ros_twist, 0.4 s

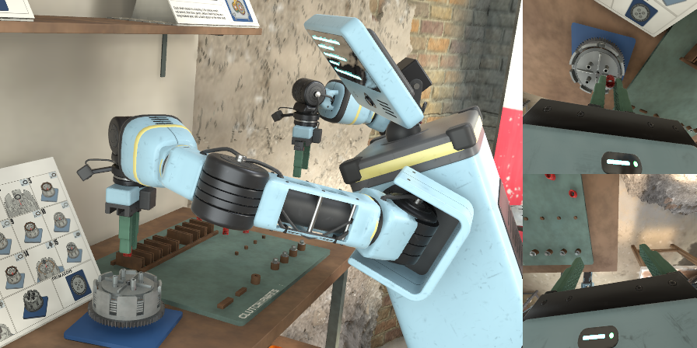R 417 -359 191, 0 0 -100, 11 -99 0, 100. L 548 319 154, 0 0 -100, 12 -99 0, 15. Base. Camera -59 1377 602, 31 -92 -24, -94 -34 9

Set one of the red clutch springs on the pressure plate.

right_twist: {linear: {x: 0.000, y: 0.000, z: 0.000}, angular: {x: 0.00, y: 0.00, z: 0.00}}
right_gripper: {position: 0.100}
left_twist: {linear: {x: 0.000, y: 0.023, z: -0.031}, angular: {x: 0.00, y: 0.00, z: 0.00}}
left_gripper: {position: 0.000}
cmd_vel: {linear: {x: 0.000, y: 0.000}, angular: {z: 0.000}}
